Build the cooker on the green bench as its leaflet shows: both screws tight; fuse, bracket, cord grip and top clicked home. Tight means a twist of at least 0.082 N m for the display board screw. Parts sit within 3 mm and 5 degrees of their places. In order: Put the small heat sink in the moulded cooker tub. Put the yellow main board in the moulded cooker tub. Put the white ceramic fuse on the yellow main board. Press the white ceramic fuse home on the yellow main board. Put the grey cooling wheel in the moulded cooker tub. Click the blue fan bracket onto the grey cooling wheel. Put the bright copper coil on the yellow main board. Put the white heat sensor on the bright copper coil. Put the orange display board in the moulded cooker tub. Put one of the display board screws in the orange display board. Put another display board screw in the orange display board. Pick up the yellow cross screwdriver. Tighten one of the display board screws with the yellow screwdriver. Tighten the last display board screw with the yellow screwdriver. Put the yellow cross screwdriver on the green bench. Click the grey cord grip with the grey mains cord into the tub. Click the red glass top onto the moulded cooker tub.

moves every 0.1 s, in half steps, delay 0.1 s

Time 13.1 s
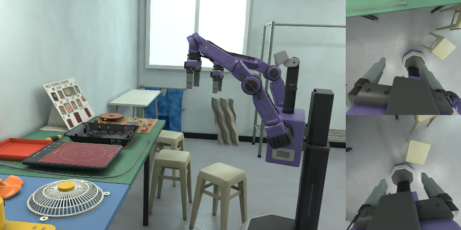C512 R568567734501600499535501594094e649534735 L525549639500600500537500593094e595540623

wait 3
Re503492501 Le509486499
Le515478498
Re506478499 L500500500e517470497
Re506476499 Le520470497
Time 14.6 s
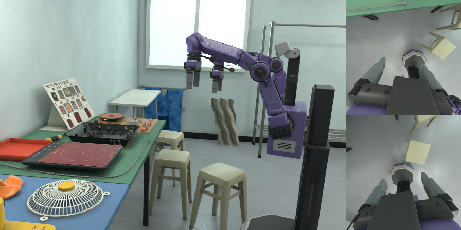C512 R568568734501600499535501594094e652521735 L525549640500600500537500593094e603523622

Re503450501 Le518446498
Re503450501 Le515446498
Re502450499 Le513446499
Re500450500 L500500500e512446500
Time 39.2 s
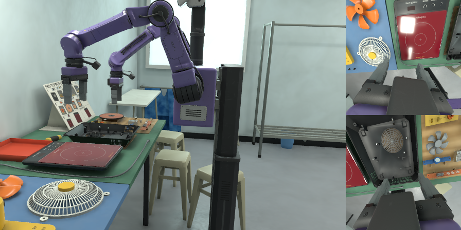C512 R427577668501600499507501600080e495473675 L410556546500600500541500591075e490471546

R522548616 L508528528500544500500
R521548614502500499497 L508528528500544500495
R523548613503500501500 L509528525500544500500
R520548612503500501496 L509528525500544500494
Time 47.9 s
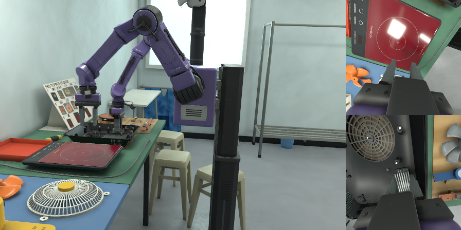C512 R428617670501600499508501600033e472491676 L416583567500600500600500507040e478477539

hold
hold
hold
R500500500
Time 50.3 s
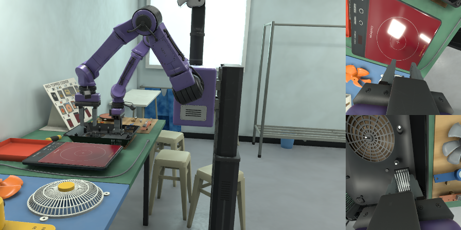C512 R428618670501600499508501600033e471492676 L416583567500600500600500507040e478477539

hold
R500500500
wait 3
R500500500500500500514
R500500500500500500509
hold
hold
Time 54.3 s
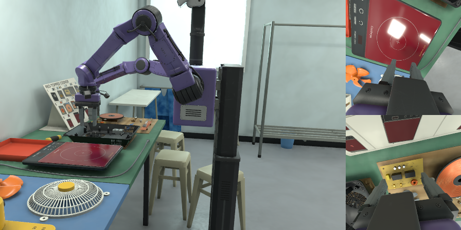C512 R382611717501600500508500600094e459529696 L416583567500600500600500507040e478477539

R501534497
R499530498
R500522500
R500516500
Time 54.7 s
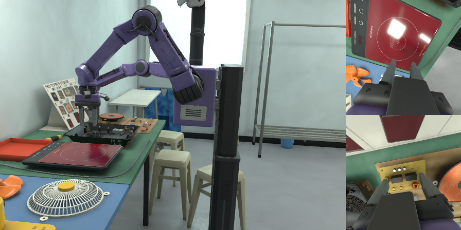C512 R382616717501600500508500600084e459532696 L416583567500600500600500507040e478477539

R500508500
hold
hold
R500500500500500500460
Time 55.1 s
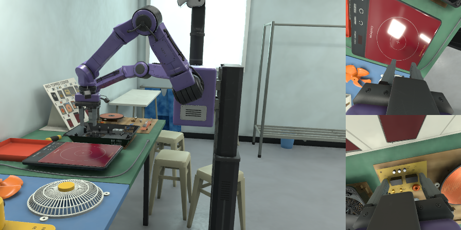C512 R382618717501600500508500600084e458534696 L416583567500600500600500507040e478477539

R500500500500500500460
R500500500500500500460
R500500500500500500490
R500500500500500500490
R500500500500500500490
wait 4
R502476499
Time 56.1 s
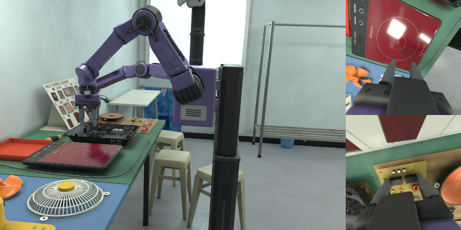C512 R382618717501600500508500600073e458534696 L416583567500600500600500507040e478477539

R503450493
R510430482
R520432464
R537450437
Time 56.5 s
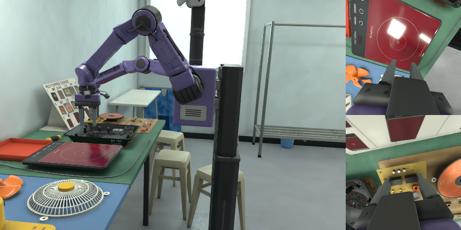C512 R383610715500600500508500600073e459527696 L416583567500600500600500507040e478477539

R552472414
R565488399
R570496396
R572498392
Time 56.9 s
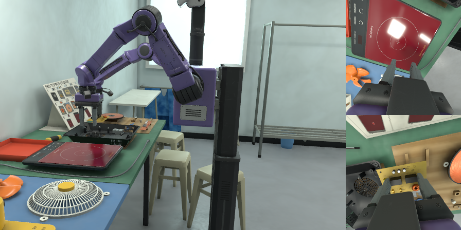C512 R392605700500600500508500600073e464509692 L416583567500600500600500507040e478477539

R574498388
R573498387
R573500387
R572500388
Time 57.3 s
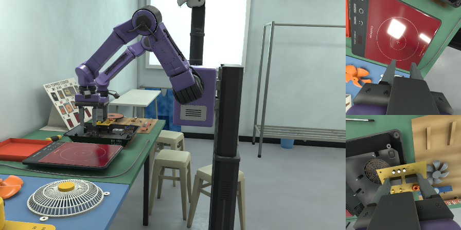C512 R405605680500600500508500600073e469496682 L416583567500600500600500507040e478477539

R570500389e526464446
R568500390
R565502392
R557506406
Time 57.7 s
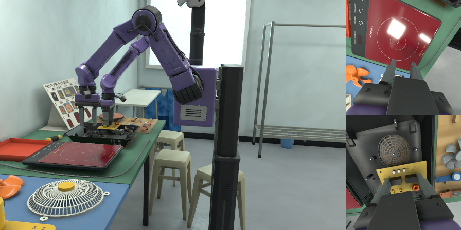C512 R417605660500600500508500600073e473489672 L416583567500600500600500507040e478477539

R547512424
R531526451
R516538473
R506540491
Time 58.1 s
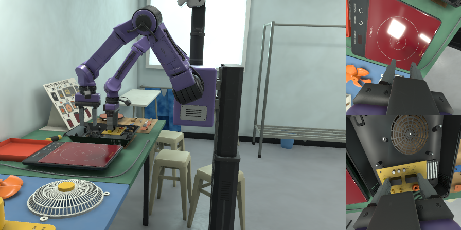C512 R425608647500600500508500600073e476487662 L416583567500600500600500507040e478477539

R503530498
R500516500
hold
hold
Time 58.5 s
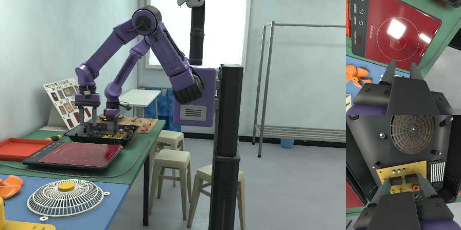C512 R425614646501600500508500600073e473490661 L416583567500600500600500507040e478477539

R500500500
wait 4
R497502499
R496506500
R496510500
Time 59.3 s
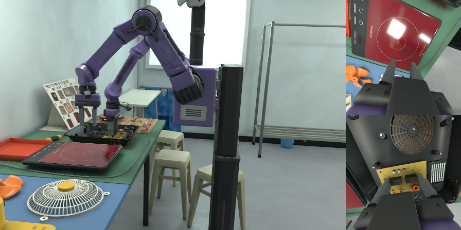C512 R425614646501600500508500600073e473491661 L416583567500600500600500507040e478477539

R497512499
R499512498
R500512500501500502500
hold
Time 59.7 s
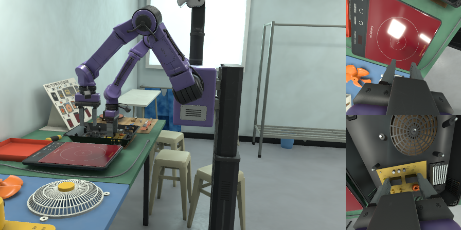C512 R424616646501600500508500600073e472492660 L416583567500600500600500507040e478477539

R500504500
hold
hold
R500500500500500500500
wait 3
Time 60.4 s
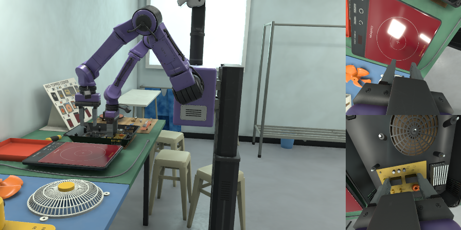C512 R424617646500600500508500600073e471493660 L416583567500600500600500507040e478477539

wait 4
R500500500500500500514
R500500500500500500508
hold
hold
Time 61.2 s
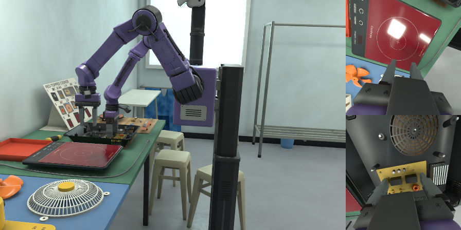C512 R424617646500600500508500600085e471493660 L416583567500600500600500507040e478477539

hold
hold
R500478500
R501458502
R504446514
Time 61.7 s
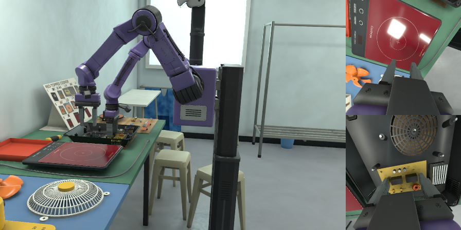C512 R424615646500600500508500600081e472492660 L416583567500600500600500507040e478477539

R506450532
R508468566
R509486595
R510498616
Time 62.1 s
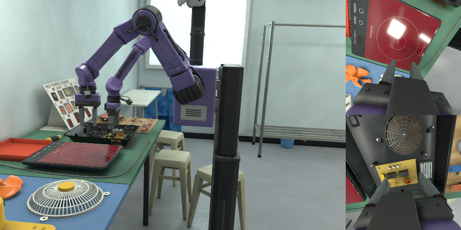C512 R425607654500600500508500600081e477486665 L416583567500600500600500507040e478477539

R511498625500500500497
R512496626500500500507
R513494628
R513496628
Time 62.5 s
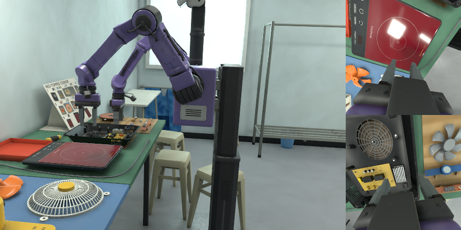C512 R427606673500600499508501600078e479484678 L416583567500600500600500507040e478477539

R512500629502500499495
R512500629
R514498630
R514498630
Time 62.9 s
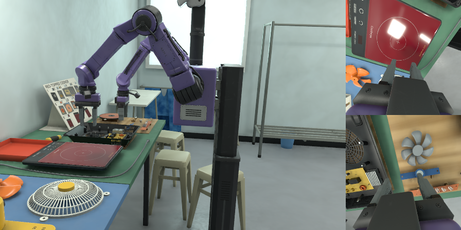C512 R430606697501600499508501600073e482485692 L416583567500600500600500507040e478477539

R515500632502500499495
R514504633
R513506631
R513504631e526534569
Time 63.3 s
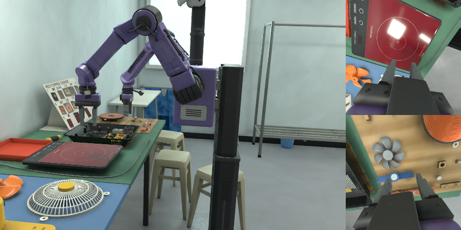C512 R433606723501600499507501600068e487488705 L416583567500600500600500507040e478477539

R512502629501502502495
R513500631
R512498629500500500497
R511500625502500499500
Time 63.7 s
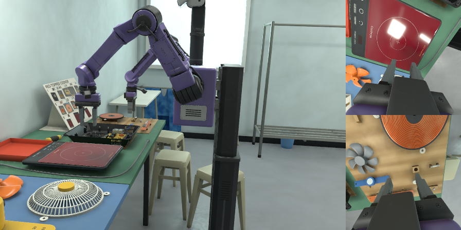C512 R435606744500600499508501600063e492495718 L416583567500600500600500507040e478477539

R510502619
R510508600
R506514578501500502495
R504528549
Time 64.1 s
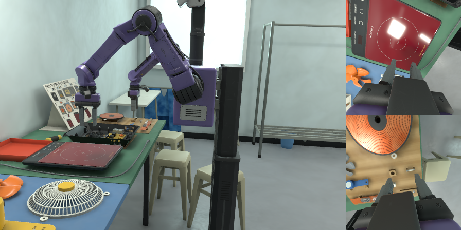C512 R437607767501600499508501600055e494504726 L416583567500600500600500507040e478477539

R501540525
R501538509502500499500
R500528500
hold
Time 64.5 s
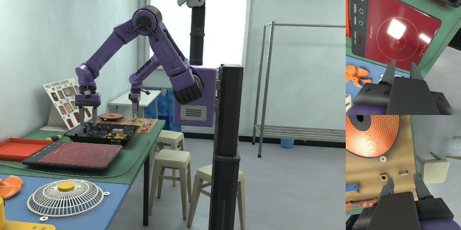C512 R438614772501600499508501600055e493511729 L416583567500600500600500507040e478477539

R501506497501500502503
hold
R502500499500500500496
R500500500
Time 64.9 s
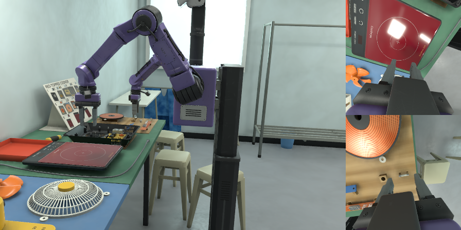C512 R438615772501600499508500600058e492511729 L416583567500600500600500507040e478477539

hold
hold
hold
hold
R503514501500500500491
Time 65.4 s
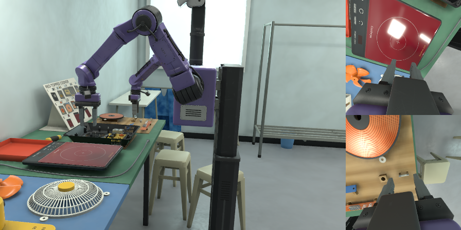C512 R438615772501600499508501600054e492511729 L416583567500600500600500507040e478477539

R504526502500500500490
R504534502
R501532502
R500526500
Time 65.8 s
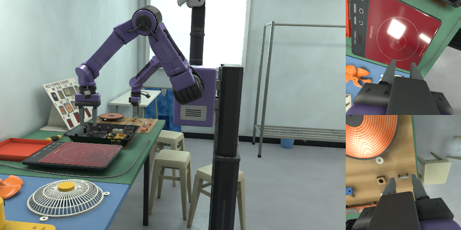C512 R438619772501600499508501600044e491514730 L416583567500600500600500507040e478477539

R500518500
hold
hold
hold
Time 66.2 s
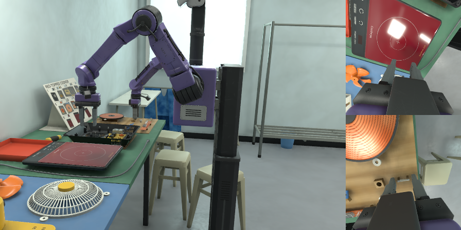C512 R438623772501600499508501600044e490516730 L416583567500600500600500507040e478477539

R500500500500500500460
R500500500500500500460
R500500500500500500468
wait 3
R501474502
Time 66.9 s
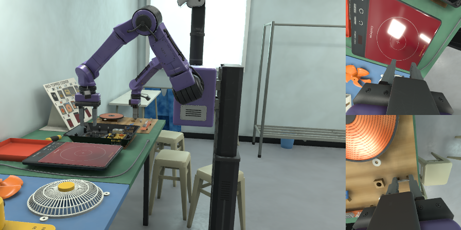C512 R438623773501600499508501600031e490516730 L416583567500600500600500507040e478477539

R502450499
R500430486
R502430466
R499446434e516438476
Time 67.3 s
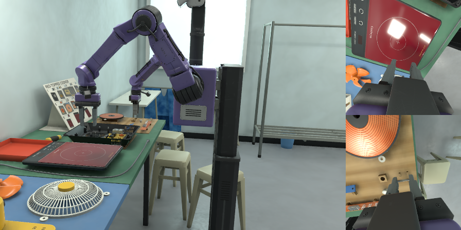C512 R438614771501600500508500600031e492511729 L416583567500600500600500507040e478477539

R497466408
R496486387
R498496379
R498500372
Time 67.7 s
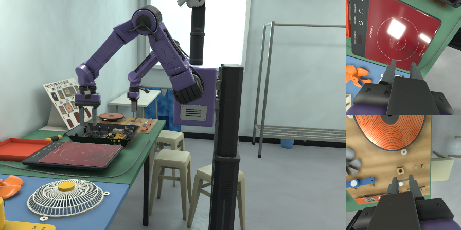C512 R438608755501600500508500600031e494500723 L416583567500600500600500507040e478477539

R499500369
R499500369
R500500371
R498500374
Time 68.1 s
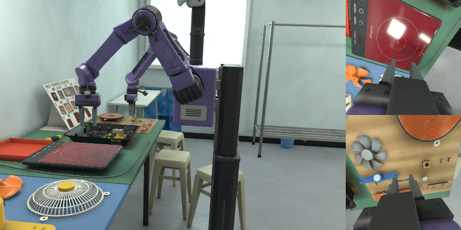C512 R437608731501600500508500600031e490491713 L416583567500600500600500507040e478477539

R496498376
R494496377
R497496377
R497498377
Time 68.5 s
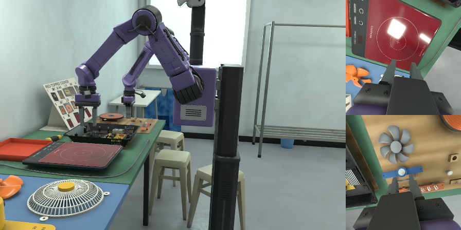C512 R436608709501600500508500600031e486485700 L416583567500600500600500507040e478477539

R498500374
R498500374e486490436
R498498374
R496498376
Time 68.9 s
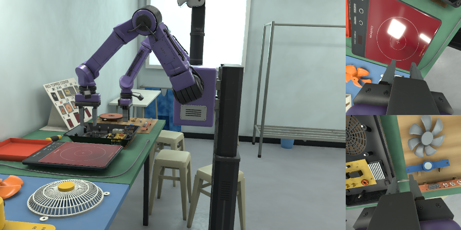C512 R436608686501600500508500600031e483483687 L416583567500600500600500507040e478477539

R496498376
R498500374
R497500373
R496502376
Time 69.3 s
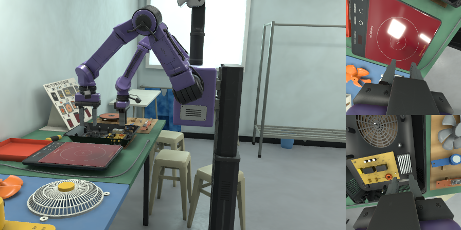C512 R435608664501600500508500600031e481482673 L416583567500600500600500507040e478477539

R495502381
R495506400
R494510419
R499520449
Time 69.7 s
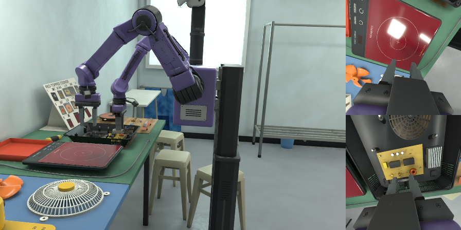C512 R434608645501600500508500600031e480484660 L416583567500600500600500507040e478477539

R501530471
R503532489
R502526496
R500514500
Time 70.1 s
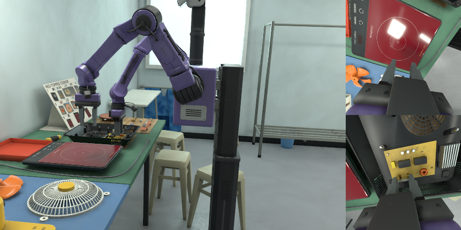C512 R434613638501600499508501600031e477487655 L416583567500600500600500507040e478477539

R501506502
R501502502
hold
hold
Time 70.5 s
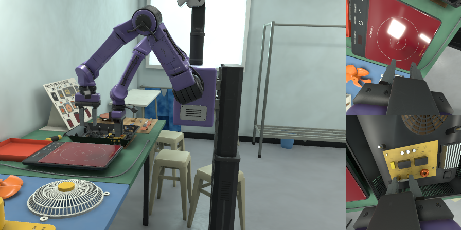C512 R434615638501600499508501600031e476489655 L416583567500600500600500507040e478477539

hold
R501504502
R502508503
R504510502
R504512502
R501512502
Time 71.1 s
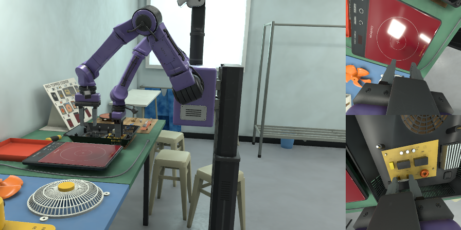C512 R435616638501600499508501600031e476489655 L416583567500600500600500507040e478477539

R501512502
R500508500
hold
R500500500
